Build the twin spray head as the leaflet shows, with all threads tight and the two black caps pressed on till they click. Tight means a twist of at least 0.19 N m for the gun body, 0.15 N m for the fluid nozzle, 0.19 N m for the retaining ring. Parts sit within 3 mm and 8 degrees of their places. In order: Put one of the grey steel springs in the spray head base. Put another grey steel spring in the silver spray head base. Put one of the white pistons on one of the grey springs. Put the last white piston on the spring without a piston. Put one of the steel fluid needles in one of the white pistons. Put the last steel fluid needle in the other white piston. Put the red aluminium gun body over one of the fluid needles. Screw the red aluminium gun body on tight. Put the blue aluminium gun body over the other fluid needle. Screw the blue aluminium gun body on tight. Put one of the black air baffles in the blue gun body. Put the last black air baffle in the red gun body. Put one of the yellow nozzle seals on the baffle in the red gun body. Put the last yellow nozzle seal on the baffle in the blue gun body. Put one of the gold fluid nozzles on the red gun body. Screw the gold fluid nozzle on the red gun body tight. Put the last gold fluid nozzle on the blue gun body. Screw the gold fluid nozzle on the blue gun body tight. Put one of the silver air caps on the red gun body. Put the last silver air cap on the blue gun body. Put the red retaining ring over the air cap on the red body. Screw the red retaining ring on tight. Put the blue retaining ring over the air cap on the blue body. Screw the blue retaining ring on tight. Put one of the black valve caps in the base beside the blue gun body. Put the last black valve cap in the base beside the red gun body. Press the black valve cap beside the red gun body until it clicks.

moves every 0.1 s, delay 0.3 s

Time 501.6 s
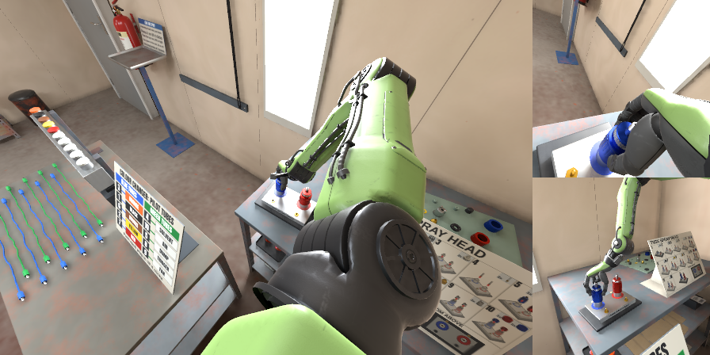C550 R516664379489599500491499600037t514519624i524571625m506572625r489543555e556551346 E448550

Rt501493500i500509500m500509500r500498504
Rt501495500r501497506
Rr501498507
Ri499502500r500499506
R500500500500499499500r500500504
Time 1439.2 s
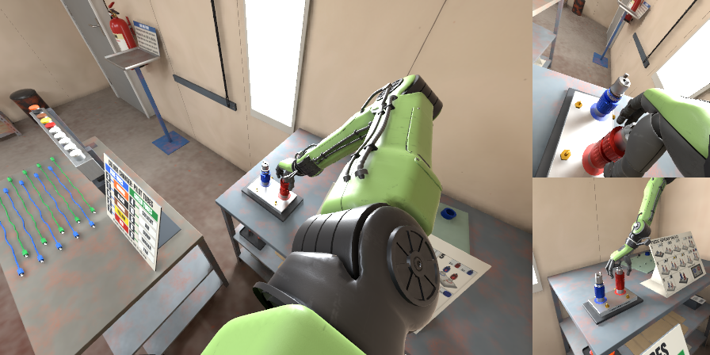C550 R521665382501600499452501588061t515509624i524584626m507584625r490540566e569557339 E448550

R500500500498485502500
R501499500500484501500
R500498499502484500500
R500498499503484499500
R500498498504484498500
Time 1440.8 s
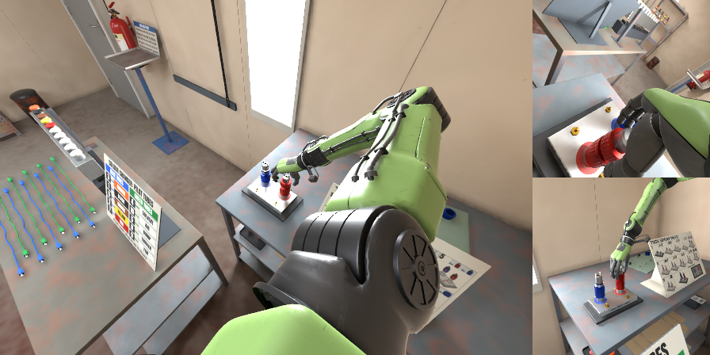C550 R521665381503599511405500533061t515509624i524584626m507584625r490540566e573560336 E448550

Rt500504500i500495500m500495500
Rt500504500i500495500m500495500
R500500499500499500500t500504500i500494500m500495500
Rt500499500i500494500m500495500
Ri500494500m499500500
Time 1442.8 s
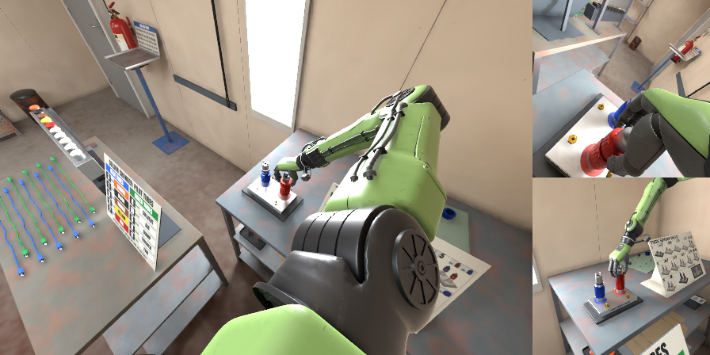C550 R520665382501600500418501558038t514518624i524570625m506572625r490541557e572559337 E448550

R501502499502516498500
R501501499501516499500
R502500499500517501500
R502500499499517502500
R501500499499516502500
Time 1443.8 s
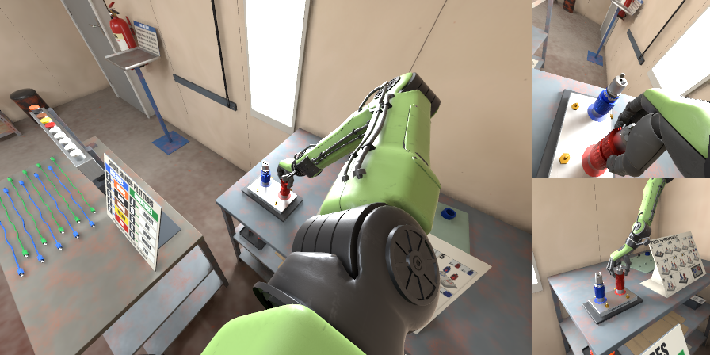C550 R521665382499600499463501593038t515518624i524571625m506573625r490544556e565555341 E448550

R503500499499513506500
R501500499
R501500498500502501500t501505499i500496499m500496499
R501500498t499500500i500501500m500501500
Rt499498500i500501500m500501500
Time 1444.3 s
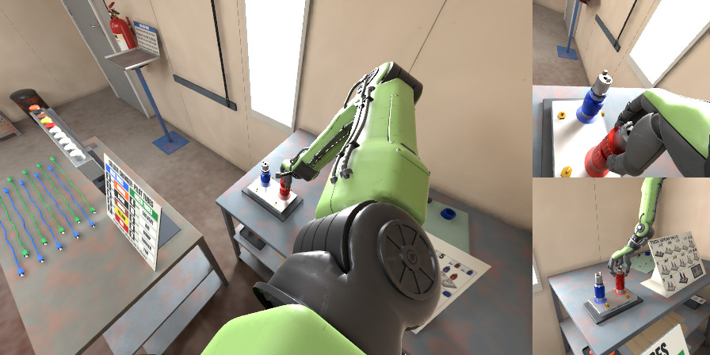C550 R521665382491600500489499599038t515519624i524572625m506573625r490544556e559552344 E448550

R500500499t499497500i499502500m500502500
Rt500496500i499503500m500503500
Rt500492500i500509500m500508500r500499502
Rt500493500i500511500m500509500r500499505
Ri500508500r500499505
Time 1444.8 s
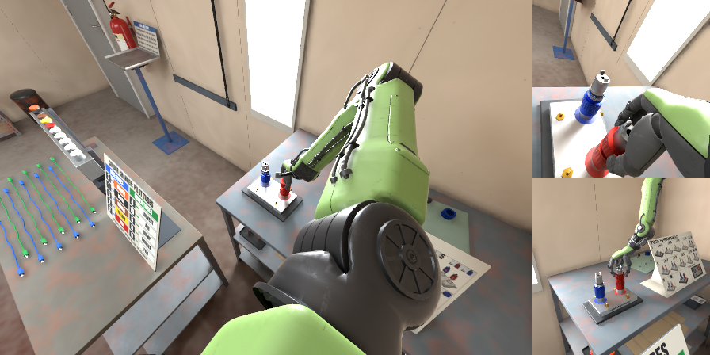C550 R521665382490600500491499600042t515517624i524574625m506576625r490544556e559553344 E448550

Ri500503500r500499505
Rr500499505
R499500500500496498500r500499504
R498500500501490494500r500499503
R498500500501486493500
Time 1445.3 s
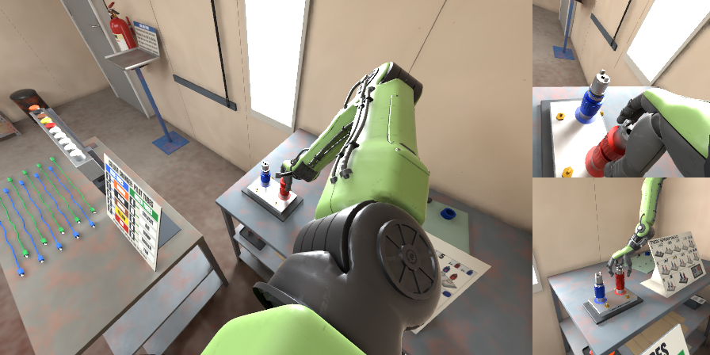C550 R521665382490600500491499600061t514509624i524585625m507585625r490542561e559553344 E448550

R499500500500484494500
R500500500499484497500
R500500500500484499500
R500500499500484500500
R499501499501484499500
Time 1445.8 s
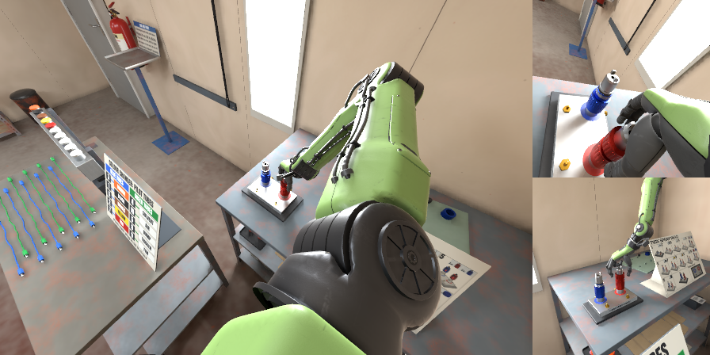C550 R521665382499600499474501596061t514509624i524585625m507585625r490541566e561553343 E448550

R498501500501484499500
R499501500501484499500
R499501500499484500500
R501501500498485502500
R501499501498484502500
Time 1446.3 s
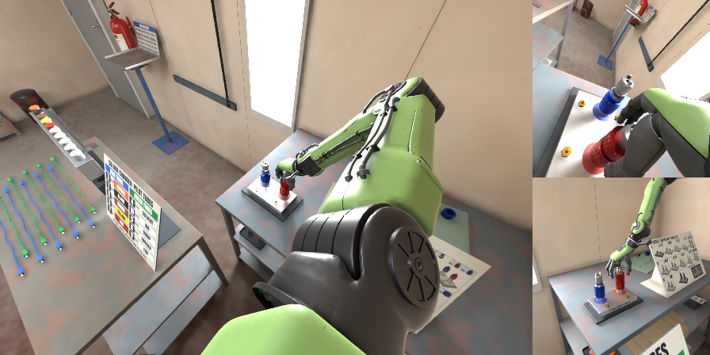C550 R521666382501600500447501585061t514509624i524585625m507585625r490541566e570557338 E448550

R500498500499484501500
R500498499501484500500
R500499499503485499500
R500498499505485498500
R500498498505484498500
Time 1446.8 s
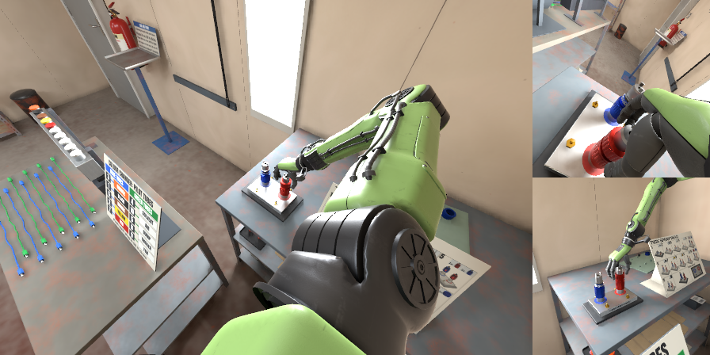C550 R521666382500600498425502566061t514509624i524585625m507585625r490541566e572559337 E448550

R500499498505484498500
R500499499506484498500
R499499499505488498500
R499499499502494499500
hold
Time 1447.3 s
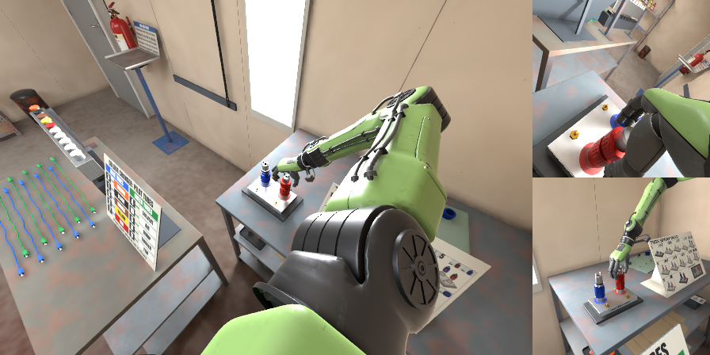C550 R521665381503600506410500543061t514509624i524585625m507585625r490541566e573560336 E448550

R500500500
hold
Rt501506500i500495500m500495500
hold
Rt500506500i500495500m500495500
Rt500504500i500495500m500495500
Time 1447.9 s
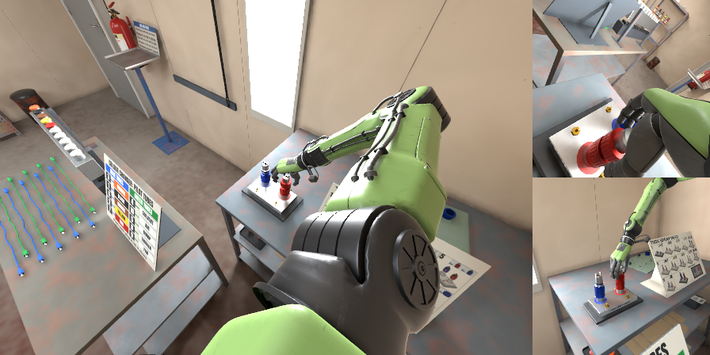C550 R521665381503599510405500532061t515509624i524585625m507585625r490541566e573560336 E448550

Rt500504500i500495500m500495500
Ri500495500m500495500
Rt500504500i500495500m500495500
Rt500499500i500495500m500495500
Ri500495500m500499500
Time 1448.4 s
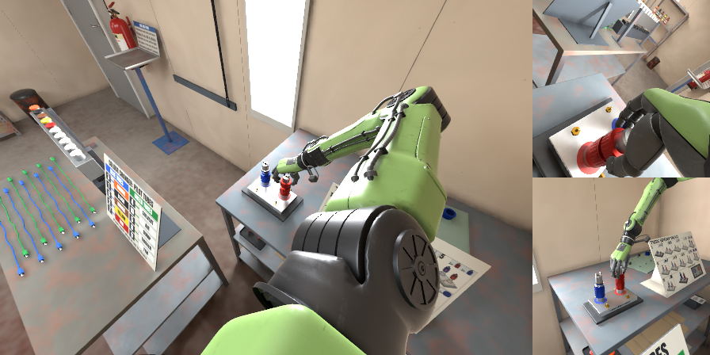C550 R521665381503599510405500532044t515517624i524576625m506576625r490541566e573560336 E448550

Ri500497500
Rt500505500m500497499
Rt500510499i499497499m500495499r500500498
R501500500499503500500t500511499i499496499r500500497
R500501501497509501500t500508499
R500501501495514502500t500507499r500500497
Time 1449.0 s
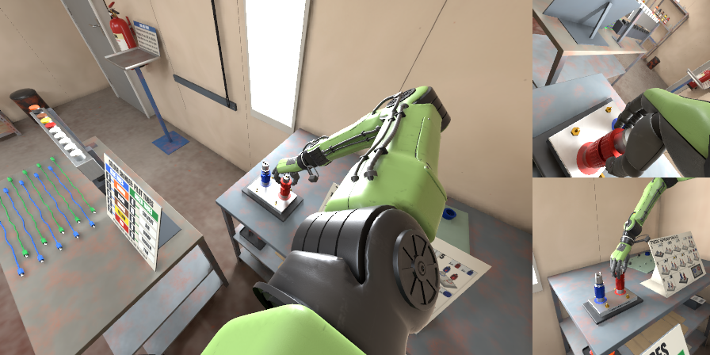C550 R521665381503599510405500532041t515516624i524571626m506574626r490541566e573560336 E448550

R501501502494516503500r500500497
R501502502495516502500t501508499m500495498
R501503501495516502500t502509499i499495499m499494498r500500497
R501503501496516502500t502510499i499494499
R501503501497517501500r500501497
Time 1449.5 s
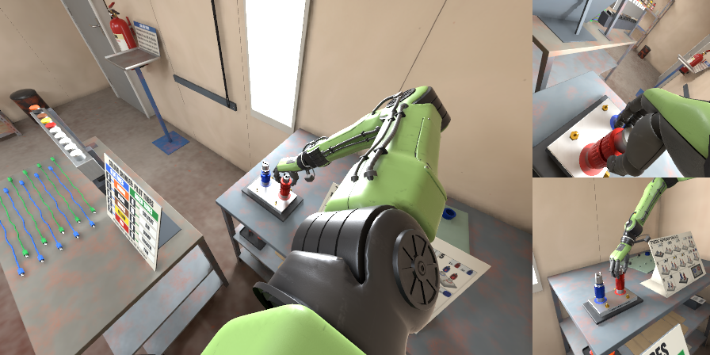C550 R521665381502600504412500548039t514518624i524571625m507573626r490541561e573560336 E448550

R501503500499517499500t501511498i499495499m500495499
R501503499501516498500
R501502499502516498500r500501499
R502501499502516499500
R502500499500516500500
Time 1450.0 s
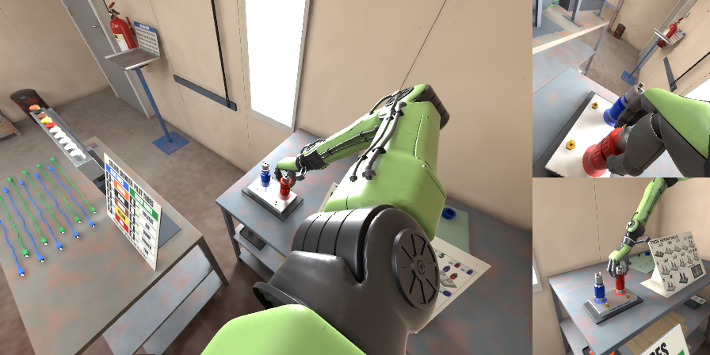C550 R520665382500600498428501569038t515518624i524570625m506572625r490541557e572559337 E448550

R502500500499516501500
R502500499499516501500
R501500499500516500500
R501500499500516500500
R501500499500516502500
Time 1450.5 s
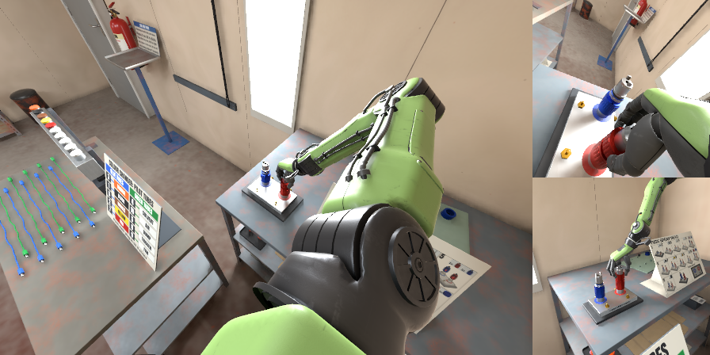C550 R521665382500600499453501588038t515519624i524571625m506573625r490542556e569557339 E448550

R502500499500516505500
R503500499500516507500t500505500i499496499m500495499r500501499
R503500499499512506500t500506500i499495499
R502500499500506503500t500507499m500494499
R501500499500502501500t500504499i500497499m500497499
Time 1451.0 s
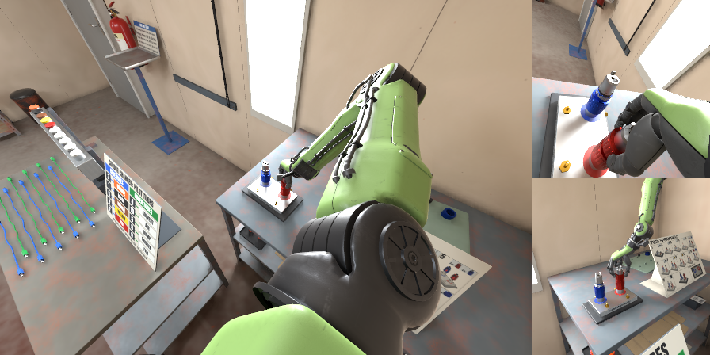C550 R521665382496600500480499598038t515519624i524571625m506573625r490542556e561553343 E448550

Rt500500499i500499500m499500500r500499501
Rt500498500i500501500m500501500
Rt500497500i500503500m500503500
Rt500496500i500504500m500504500
R500499499t500493500i499510500m500508500r500499502
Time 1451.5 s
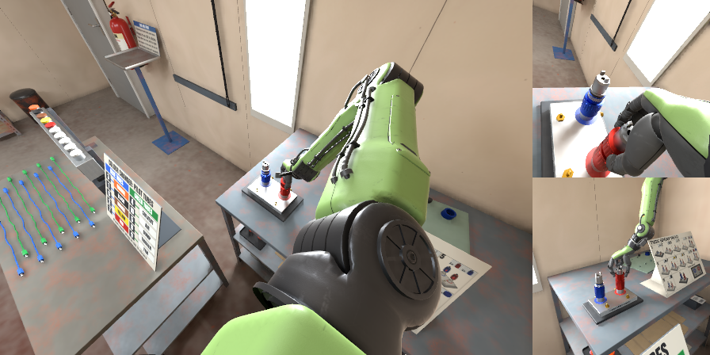C550 R521665382490600500491499600039t516518624i524572625m506574625r490543555e560553344 E448550

Rt500493500i499511500m500508500r500499505
Ri500507500r500499505
R499500500r500499506
Rr500499505
R499500500500496498500
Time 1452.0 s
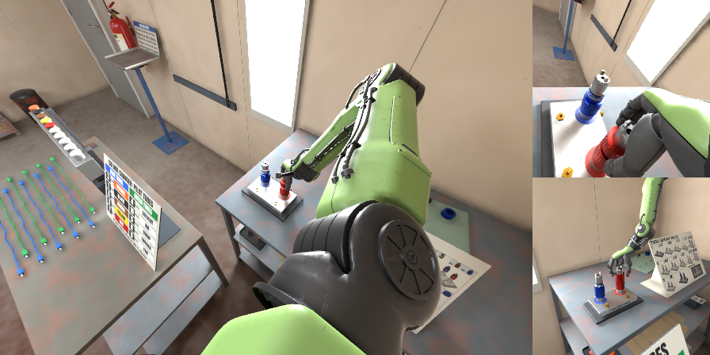C550 R521665382490600500491499600056t516511624i524582626m506582625r490541558e560553343 E448550

R499500499500490494500r500500502
R500500499500486493500
R500500500500484494500
R500499500499484496500
R500500500499484498500
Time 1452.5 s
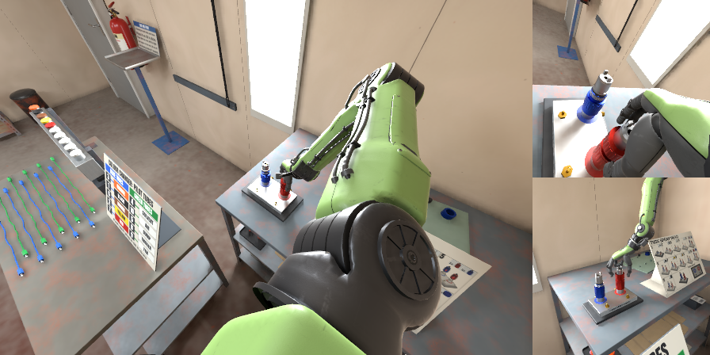C550 R521665382494600500485499599061t515509624i524585626m506585625r490540565e560553344 E448550

R499500500500485500500
R499501500501484500500
R499501499501484499500
R500501500501484499500
R500501500499484500500
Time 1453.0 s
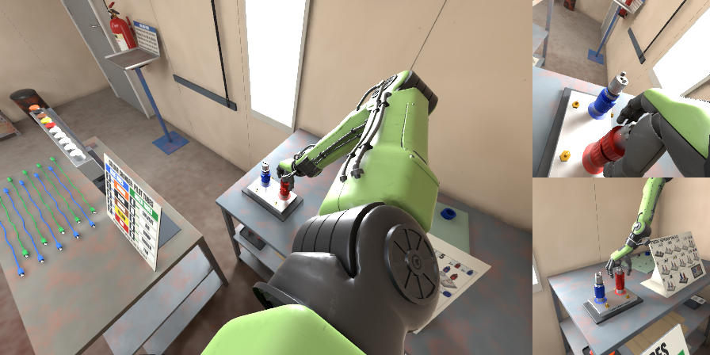C550 R521666382500600498460502592061t515509624i524585626m506585625r490540566e567556340 E448550

R500501500498484502500
R500499500498485502500
R500498500500485501500
R500498499502484500500
R500499499503484499500
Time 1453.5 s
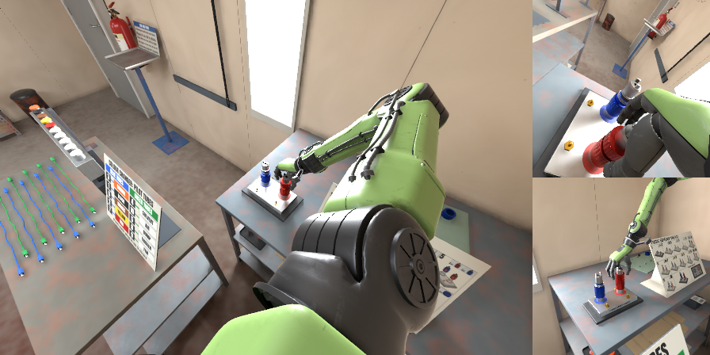C550 R521666382501600498433502574061t515509624i524585626m506585625r490540566e572559337 E448550

R500498499504484498500
R500498499505484498500
R499498499505484498500
R500499498506485498500
R500499499505488498500
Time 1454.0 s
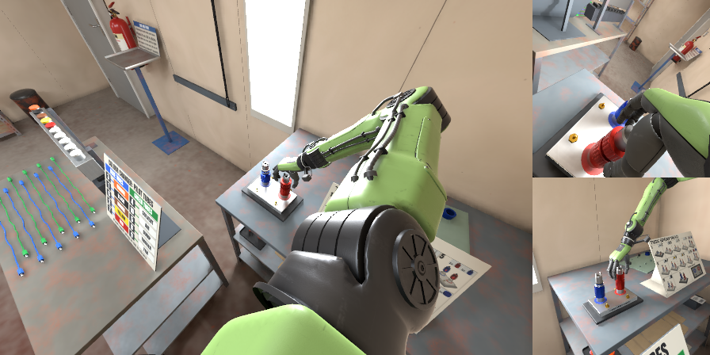C550 R521665381502600502415500553061t515509624i524585626m506585625r490540566e573560336 E448550

hold
hold
hold
Rt500506501i500495500m500495500
hold
